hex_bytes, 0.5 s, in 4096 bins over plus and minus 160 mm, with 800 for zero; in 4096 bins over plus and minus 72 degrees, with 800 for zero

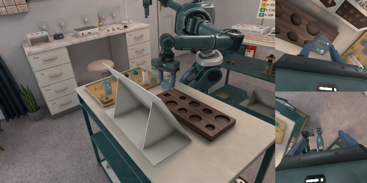R 61 220 1644, 0 100 0, 16 0 99, 110. L 110 432 810, 0 100 0, -74 0 67, 57. Base. Camera 558, -4 50 87, 100 9 0

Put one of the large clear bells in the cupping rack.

80080080080080080000092A61DA007FB7FA75F94F800800800
